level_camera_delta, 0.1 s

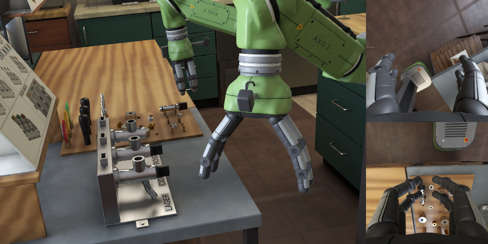R -19 409 1264, 10 99 1, 18 -1 -98, 21, tips 18 -18 147, 18 19 147, -18 19 146, -18 -19 147. L 84 333 588, -8 98 -18, -92 0 39, 126, tips 18 74 147, 18 -74 147, -18 -74 147, -18 74 147. Base. Camera 501, -3 38 92, 100 7 0

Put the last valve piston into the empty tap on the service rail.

R501521519501500500501t500500500i500500500m500500500r500500500 L500500500 B500500500
